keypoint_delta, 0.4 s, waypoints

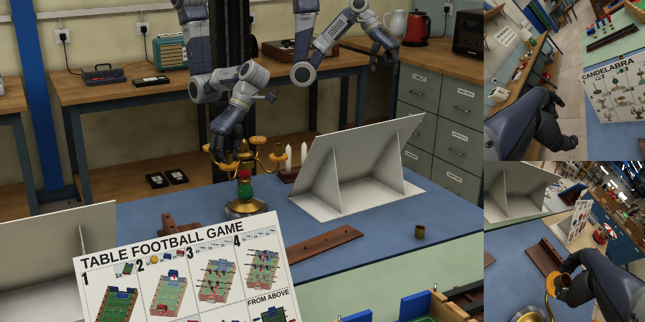R -55 574 1402, -1 100 0, -77 0 -64, 27, tips 14 25 124, 24 68 125, 6 65 124, -10 43 56, -22 42 51. L 474 444 1828, 0 100 0, -77 0 63, 43, tips 15 -7 124, 15 -87 126, 6 -44 74, -10 -40 66, -21 -39 60. Base. Camera 811, -1 39 92, 100 3 0

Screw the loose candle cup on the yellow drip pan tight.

R499500502467500520535500477t500499500i500500500m500503500r500499502l501499501 L499499501500501500501501500t500500500i500500500m500500500r500500500l500500500 B500500500
